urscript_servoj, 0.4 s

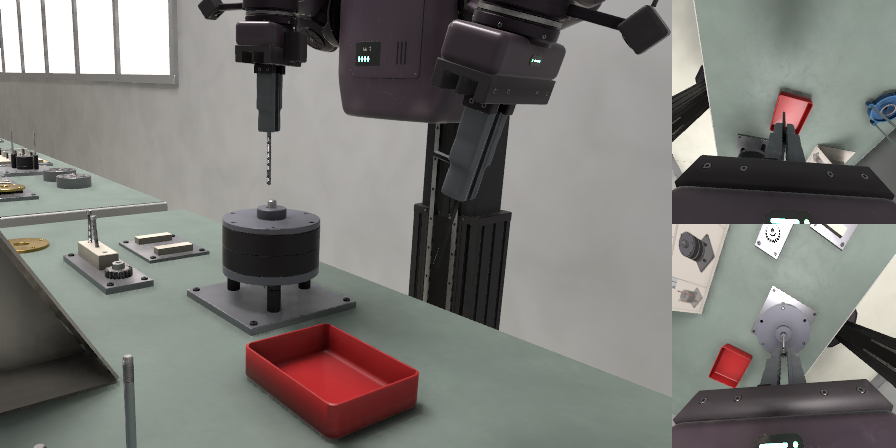R joints 131 -1 -113 98 -60 37 -113, 407 71 248, 0 0 -100, -83 -55 0, 9. L joints 142 70 -143 91 -81 29 24, 460 428 222, 4 -26 -97, 99 14 0, 5. Torso joints 777. Base. Camera 855 725 293, -64 -74 -22, -76 65 4
servoj([2.2844, -0.0159, -1.9770, 1.7073, -1.0509, 0.6512, -1.9782]) # right
rq_move(234) # right
servoj([2.4752, 1.2246, -2.4920, 1.5812, -1.4106, 0.5095, 0.4164]) # left
rq_move(244) # left
set_torso([0.777])
set_base([0.000, 0.000, 0.0000])

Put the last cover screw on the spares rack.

servoj([2.2634, 0.1247, -2.0258, 1.7441, -1.0976, 0.6124, -1.8468]) # right
rq_move(246) # right
servoj([2.4761, 1.2256, -2.4926, 1.5807, -1.4114, 0.5091, 0.4149]) # left
rq_move(255) # left
set_base([0.000, 0.000, 0.0002])
